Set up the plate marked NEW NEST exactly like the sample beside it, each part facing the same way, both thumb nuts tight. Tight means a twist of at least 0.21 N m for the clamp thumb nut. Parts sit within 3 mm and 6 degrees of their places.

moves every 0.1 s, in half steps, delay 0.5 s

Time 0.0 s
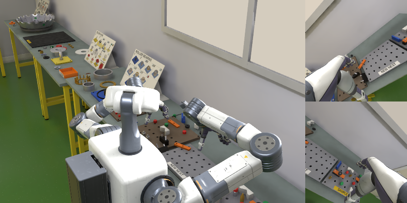C526 R558705570500600500586500551096t515488623i521606624m504606625r487607622l472604602e587661490 L502717643500600500414500449096t515512623i521394624m504394625r487393622l472396602e414716628

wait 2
Li501500500r500511501l500502501
Li502500500m501500500r500542494l502524507
Li502500500m502500500r502563467l506554496
Lr503550448l507560468
Ll505537455
Ll501510465
Ll500500486
Lr500499495l500499495
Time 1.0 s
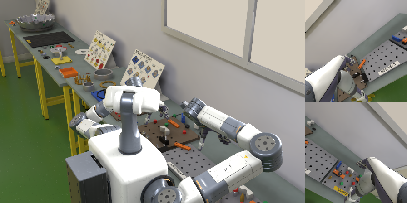C526 R558705570500600500586500551096t515488623i521606624m504606625r487607622l472604602e587661490 L502717643500600500414500449096t515512623i523395624m505394625r488439613l474424609e414716628

R500496500 L500496500l501500497
R500488500e500488500 L500488500r500500498e500488500
R500474500e500472500 L500474500r500500499l500500499e500474500
R500458500e500458500 L500458500e500458500
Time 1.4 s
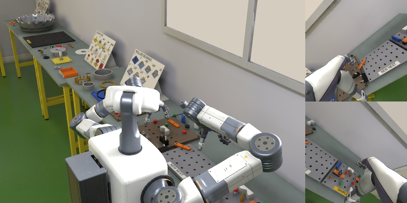C526 R558705570500600500586500551096t515488623i521606624m504606625r487607622l472604602e587661490 L502717643500600500414500449096t515512623i523394624m506394625r490461570l478461563e414716628

R500448500e500452500 L500448500e500450502
R500440500e498448500 L500440500e502442504
R500446500e498450500 L500446500e500446502
R500452500e500452500 L500452500e500452500
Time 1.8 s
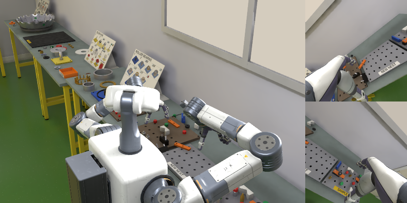C526 R559703570500600500586500551096t515488623i521606624m504606625r487607622l472604602e587659490 L502715643500600500414500449096t515512623i523394624m506394625r490460567l479461560e414714628

R500452500e500452500 L500452500e500452500
R500454500e500452500 L500454500e500454500
R500454500e500452500 L500454500e500454500
R500456500e500454500 L500456500e500456500
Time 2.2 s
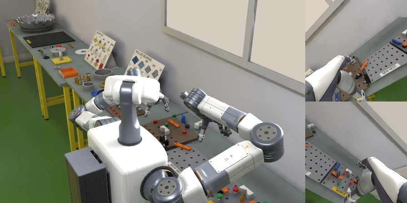C526 R558692570500600500586500552096t515488623i521606624m504606625r487607622l472604602e587649490 L502704643500600500414500449096t515512623i523394624m506394625r490460566l479461560e414704629

R500454500e500454500 L500454500e500454500
R500456500e500456500 L500456500e500456500
R500454500e500456500 L500454500e500454500
R500456500e500456500 L500456500e500456500
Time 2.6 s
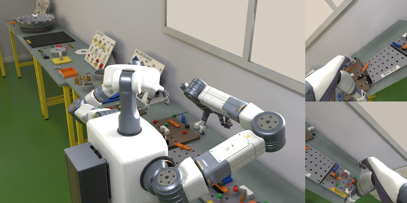C526 R558684570500600500586500551096t515488623i521606624m504606625r487607622l472604602e587642490 L502696643500600500414500449096t515512623i523394624m506394625r490460566l479461560e414697629

R500456500e500456500 L500456500e500456500
R500458500e500456500 L500458500e500458498
R500466500e502460500 L500466500e498464496
R500476500e502470502 L500476500e498474496
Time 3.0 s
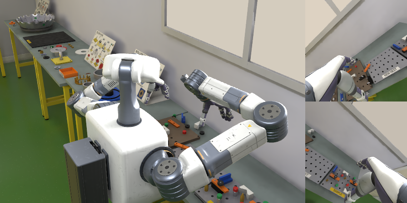C526 R558676570500600500586500551096t515488623i521606624m504606625r487607622l472604602e587633490 L502688643500600500414500449096t515512623i523394624m506394625r490460566l479461560e414688629

hold
hold
hold
hold
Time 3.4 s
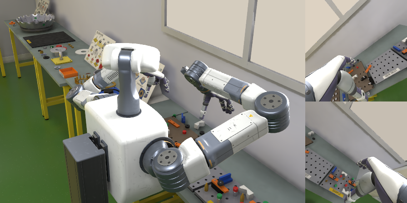C526 R558667570500600500586500551096t515488623i521606624m504606625r487607622l472604602e587623490 L502679643500600500414500449096t515512623i523394624m506394625r490460566l479461560e414678628

hold
hold
B500503499
B500509496
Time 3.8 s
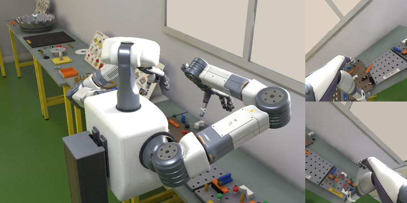C526 R558666570500600500586500551096t515488623i521606624m504606625r487607622l472604602e587621490 L502678643500600500414500449096t515512623i523394624m506394625r490460566l479461560e414677628

B500518492
B500527488
B500536484
B500545480
B499552477
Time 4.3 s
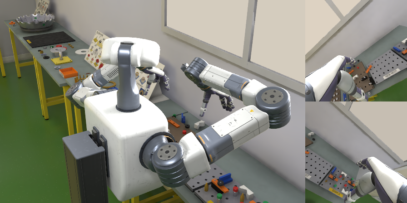C526 R558665570500600500586500551096t515488623i521606624m504606625r487607622l472604602e587621490 L502677643500600500414500449096t515512623i523394624m506394625r490460566l479461560e414677628

B498558475
B496563472
B495567470
B494570469
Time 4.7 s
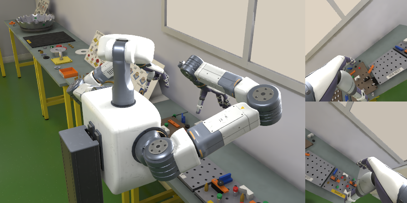C526 R554665578500600500588500547096t515488623i521606624m504606625r487607622l472604602e579621498 L501677654500600500412500453096t515512623i523394624m506394625r490460566l479461560e412677644

B492573468
B489573468
B488574467
B487572468
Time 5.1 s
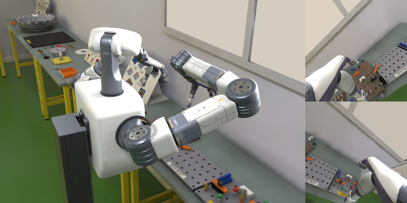C526 R546666593500600500591500540096t515488623i521606624m504606625r487607622l472604602e565621510 L499677673500600500408500460096t515512623i523394624m506394625r490460566l479461560e409676669

B486568469
B485563471
B484559473
B484555475
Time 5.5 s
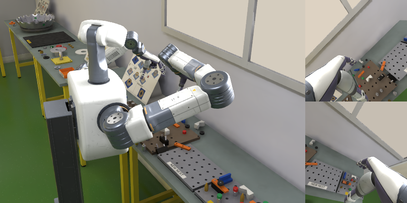C526 R535666610500600500595500532096t515488623i521606624m504606625r487607622l472604602e546621526 L496677694500600500405500468096t515512623i523394624m506394625r490460566l479461560e407676698

B486547478
B488540481
B489532485
B491524489
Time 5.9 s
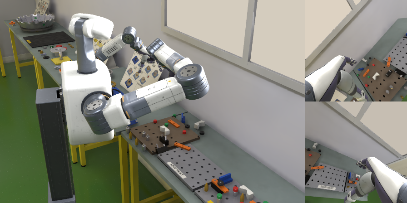C526 R525666625500600500597500523096t515488623i521606624m504606625r487607622l472604602e529621540 L493678712500600500403500477096t515512623i523394624m506394625r490460566l479461560e404676724

B494516493
B498508497
hold
hold
